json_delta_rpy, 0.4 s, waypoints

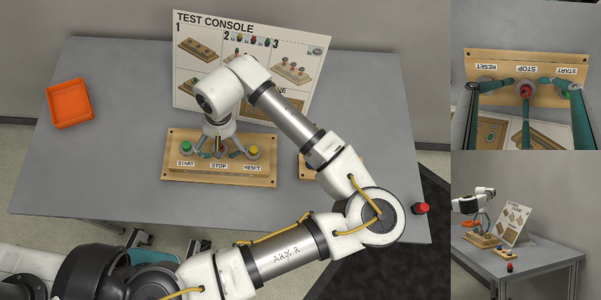R 436 -238 70, 0 0 -100, 36 93 0, 60, tips 0 -36 199, 32 18 200, -32 18 200. Base. Camera 116 -313 871, 37 7 -93, 17 -98 0

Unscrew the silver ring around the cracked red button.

{"arm": {"rotation": {"roll": 0.1, "pitch": 0.1, "yaw": 3.8}, "grip": 0.27, "thumb": {"thumb_x": 0.0, "thumb_y": 8.3, "thumb_z": -0.9}, "index": {"index_x": -9.4, "index_y": -5.3, "index_z": -2.0}, "middle": {"middle_x": 9.4, "middle_y": -5.6, "middle_z": -2.0}}, "base": {"forward": 0.0, "left": -0.2, "turn_left": 0.0}}
